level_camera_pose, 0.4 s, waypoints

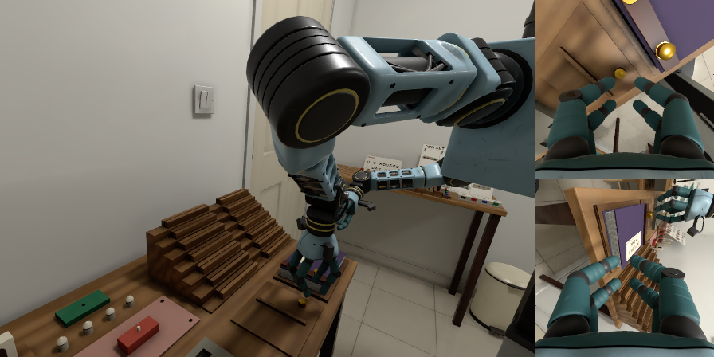R 256 364 785, -56 47 -68, -30 -88 -36, 12, tips 18 -14 131, 19 14 131, -19 14 131, -19 -14 131. L 131 382 487, 0 100 -1, 94 0 33, 24, tips 18 20 131, 19 -20 131, -19 -20 131, -19 20 131. Base. Camera 454, 2 28 96, 100 -8 0
R564591446444547432470412464012t500500500i500500500m500500500r500500500 L533595372500600499594500533024t500500500i500500500m500500500r500500500 B500500500

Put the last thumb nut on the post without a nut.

L533596370500600500578500563024
